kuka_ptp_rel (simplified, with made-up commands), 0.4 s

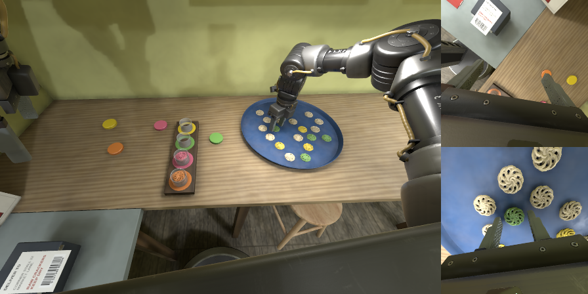R joints 102 30 -125 74 -65 18 -70, 613 -335 26, 0 0 -100, 42 -91 0, 48. L joints 156 25 -133 122 -77 49 93, 383 305 327, -11 28 -95, 93 36 0, 110. Torso joints 655. Base. Head -9 52. Camera 125 -11 545, 61 -9 -78, -15 -99 0

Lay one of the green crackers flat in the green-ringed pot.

R: PTP_REL {A1 -0.64, A2 -0.13, A3 -0.02, A4 -0.25, A5 0.46, A6 -0.33, A7 0.04}
